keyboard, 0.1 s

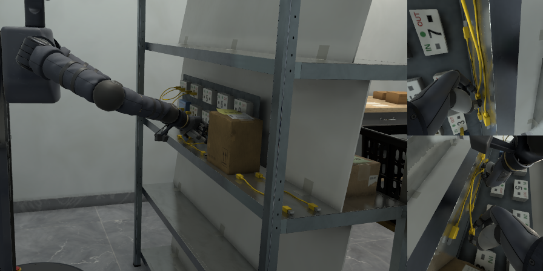R 40 406 1732, 82 57 -1, 2 0 100, 4, tips 15 33 124, 16 59 125, 7 45 64, -10 43 57, -22 42 52. L -37 437 1961, 6 57 82, -100 0 8, 4, tips 15 -33 125, 15 -59 127, 7 -43 74, -10 -40 66, -21 -39 60. Base. Camera 453, 1 21 98, 100 -5 0

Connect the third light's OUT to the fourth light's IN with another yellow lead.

R> x4 L> r7 s2 e4 x4 thumb 1 -5 -3 index 1 5 -2 middle 0 0 -3 ring 0 0 -3 little 0 0 -2
